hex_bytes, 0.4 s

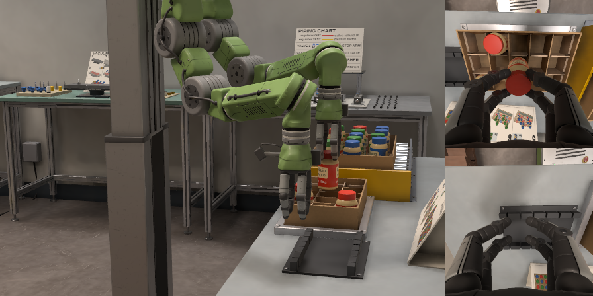R 154 412 1434, 0 100 -1, 26 1 97, 24, tips 19 -20 146, 18 20 146, -18 20 146, -18 -20 147. L 279 360 1790, 0 100 0, 27 0 96, 23, tips 19 18 146, 18 -21 146, -18 -19 146, -18 18 146. Base. Camera 474, 0 19 98, 100 1 0

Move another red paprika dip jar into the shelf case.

800800800800800800CED8008008008008008008008008008008008007FB80F851800800800EFC800800800800800800800800800800800800800800800
